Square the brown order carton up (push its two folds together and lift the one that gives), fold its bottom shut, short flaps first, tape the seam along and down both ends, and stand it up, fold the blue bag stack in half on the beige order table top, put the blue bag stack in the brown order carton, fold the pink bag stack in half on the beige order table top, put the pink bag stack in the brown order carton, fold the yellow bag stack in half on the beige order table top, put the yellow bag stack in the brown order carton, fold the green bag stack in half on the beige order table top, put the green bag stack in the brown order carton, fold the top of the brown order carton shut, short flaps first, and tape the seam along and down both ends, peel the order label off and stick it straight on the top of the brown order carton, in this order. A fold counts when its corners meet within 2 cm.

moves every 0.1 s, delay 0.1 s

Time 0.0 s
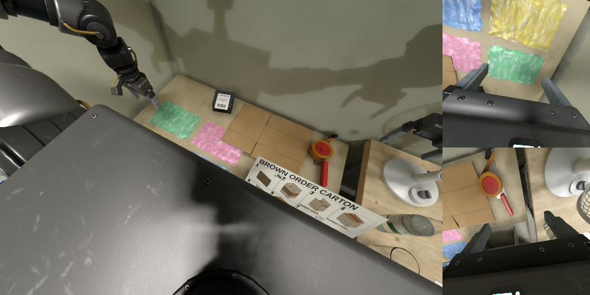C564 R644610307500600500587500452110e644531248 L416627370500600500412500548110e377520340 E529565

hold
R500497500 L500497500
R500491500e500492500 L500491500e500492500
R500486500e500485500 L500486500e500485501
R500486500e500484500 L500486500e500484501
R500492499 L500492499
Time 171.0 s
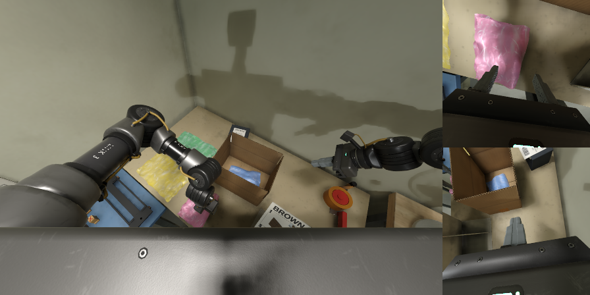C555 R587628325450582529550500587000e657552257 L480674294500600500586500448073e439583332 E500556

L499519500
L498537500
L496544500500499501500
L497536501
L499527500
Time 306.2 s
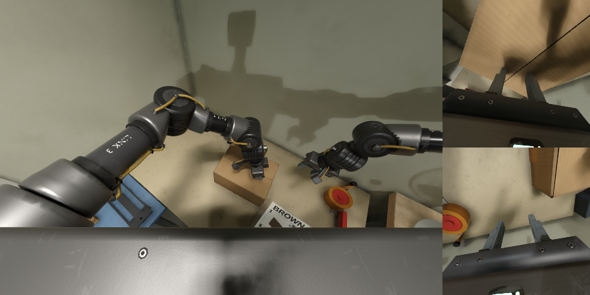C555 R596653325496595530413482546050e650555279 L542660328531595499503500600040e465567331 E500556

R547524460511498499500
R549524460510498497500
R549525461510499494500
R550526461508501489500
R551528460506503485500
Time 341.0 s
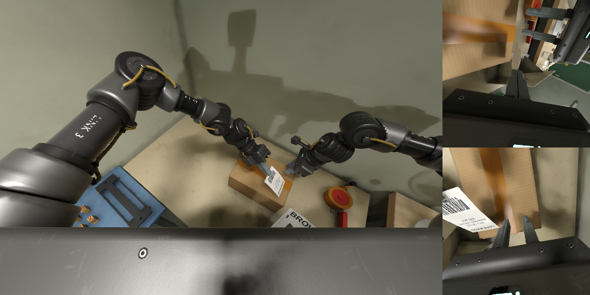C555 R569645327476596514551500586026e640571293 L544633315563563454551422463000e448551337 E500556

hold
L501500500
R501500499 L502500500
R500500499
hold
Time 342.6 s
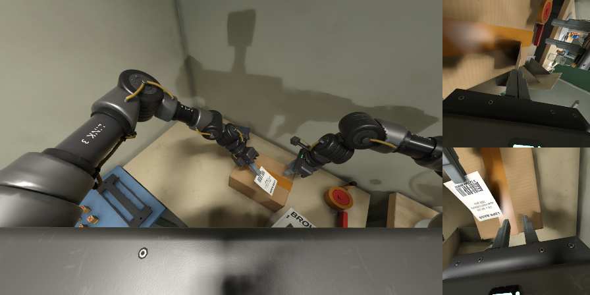C555 R565646324476596514551500586026e637573296 L536647322563563455551422463000e442563337 E500556

R464512476500501500500e476504529 L492520506
R469517479e476513523 L494518504
R477522483e480520514 L496515502
R488517489 L499509501
L500504500
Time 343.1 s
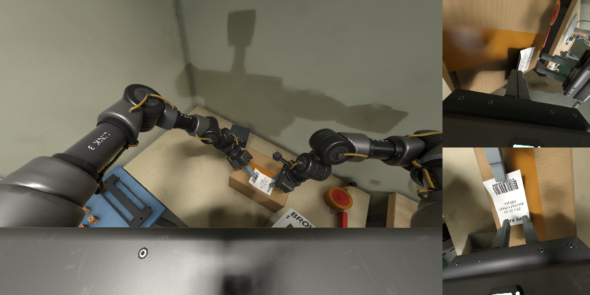C555 R551655314476596514552500586026e627580306 L533656324563563454551422463000e442570335 E500556

hold
R500500500
R500501500
R501507501
R503513502
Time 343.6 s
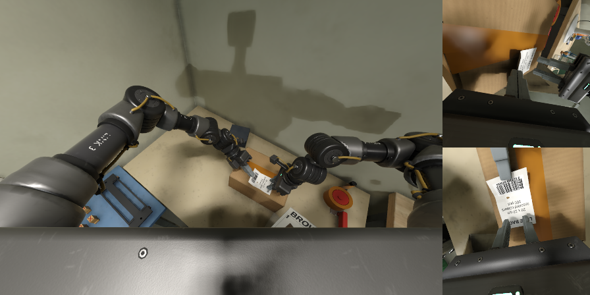C555 R550656313476596514552500586026e627580305 L533656324563563454551422463000e442570335 E500556

R503515501
R502513500 L500501499501500500514
R500508500 L500501499
hold
hold
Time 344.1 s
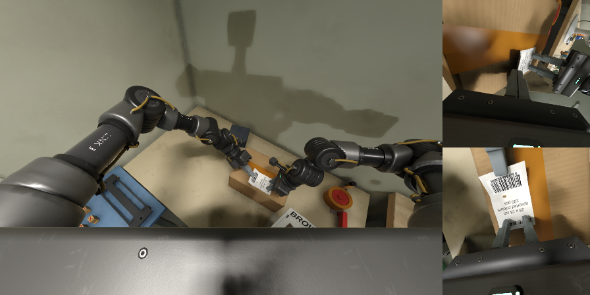C555 R551660314476596515552499586026e628583303 L533656324563563454551422463007e442570336 E500556

hold
hold
L499499501
L495498504
L490496509
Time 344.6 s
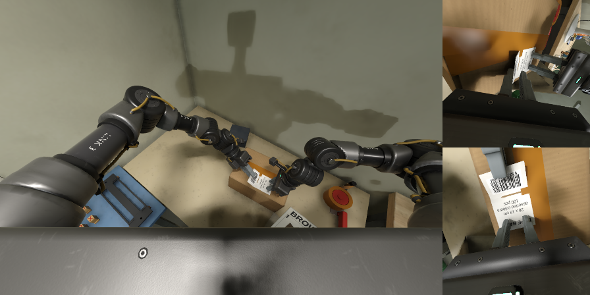C555 R551661314476596514552500586026e628583303 L532656325563563455551422463014e441570336 E500556

L481492515e481495502
L476488519e477493503
L481491515
hold
L500500501
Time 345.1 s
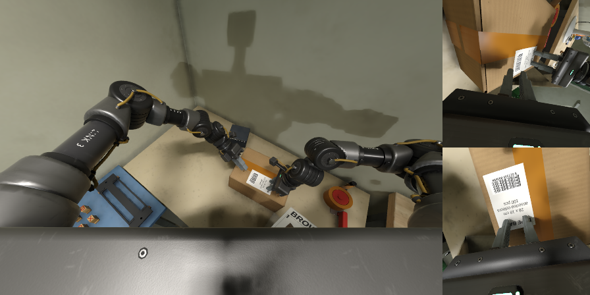C555 R551661314476596514552500586026e629583303 L524652331563563455551422463014e434567337 E500556

hold
hold
hold
hold
L500501501
hold
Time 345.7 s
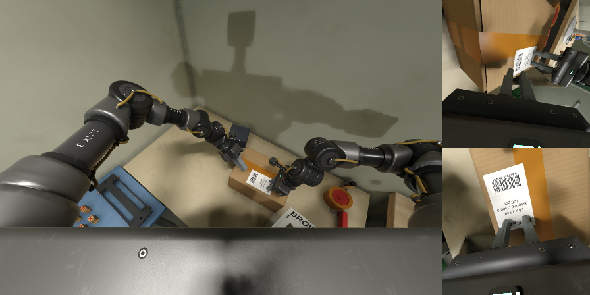C555 R551661314476596514552500586026e629583303 L524652331563563455551422463014e434567337 E500556

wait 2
L511490494501500502486
L522481487502500504500
L532485481502500504500
L535498479
L534509480
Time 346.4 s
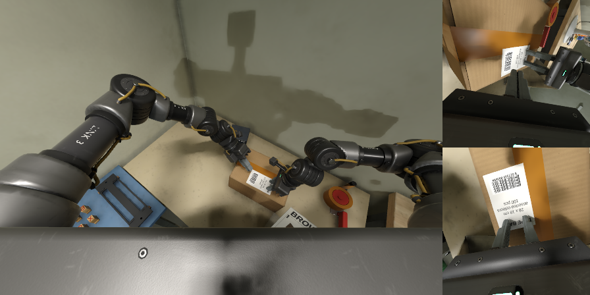C555 R551661314476596514552500586026e628583303 L533648325560567456554425461000e442564337 E500556

L530514484501500500500
L521517488
L512519494
L506520497
L503520498
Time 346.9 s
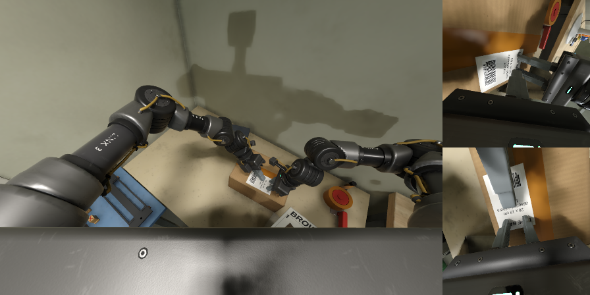C555 R551661314476596514552500586026e628583303 L544655318560567456554426461000e451572334 E500556

L495513504
L486506510
L479501514500500500500
L477501515
L477501515
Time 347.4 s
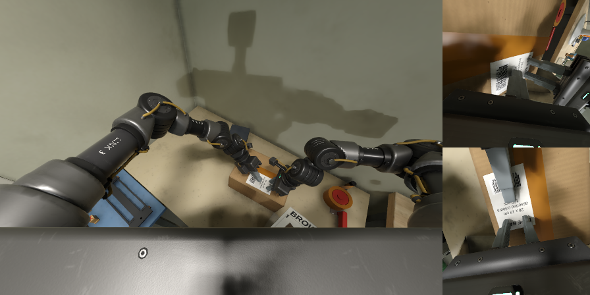C555 R551661314476596515552500586026e628583303 L539659321560567456554425461000e447573335 E500556

R501502500500500499534 L478499515500500501540
R504485503 L479483514500500501540
R510466508 L482464512500500500540e479467509
R522459516 L485453510501500500540
R532464522 L485452507500500500534
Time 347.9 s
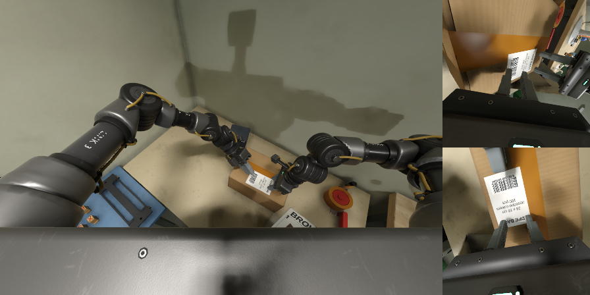C555 R554652316476596515552500586053e632574303 L529650327560567456554425461034e437562337 E500556

R538469526 L486452507
R536472527 L487456508
R524482519 L492470506
hold
R500500500 L499500500
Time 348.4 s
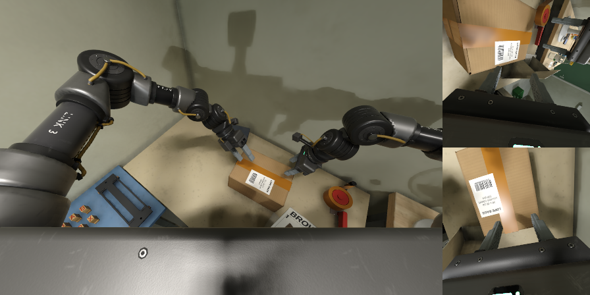C555 R569639327476596514552500586060e640564295 L523630331560567457554426461060e428549338 E500556

hold
hold
hold
R500500500 L500500499
L500500498
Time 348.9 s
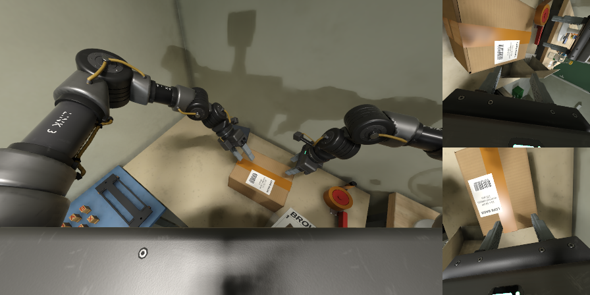C555 R569639327477596515552500586060e640564295 L523630331560567456554425461060e429550338 E500556

hold
hold
hold
hold
hold
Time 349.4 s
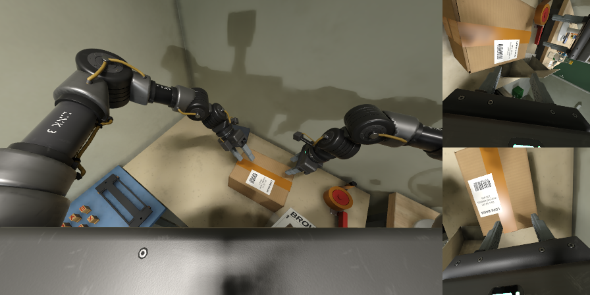C555 R569639327477596515552500586060e641564295 L523630330560567456554425461060e429550338 E500556

hold
hold
hold
hold
hold
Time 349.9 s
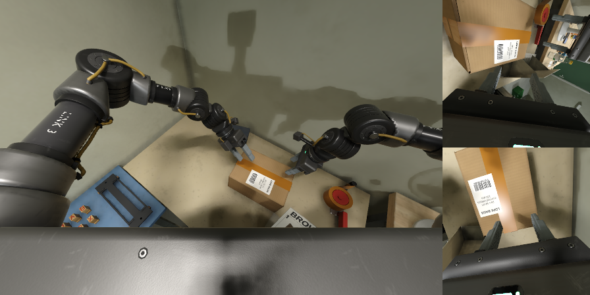C555 R569639327477596515552500586060e641564295 L523630330560567456554425461060e429550338 E500556

done
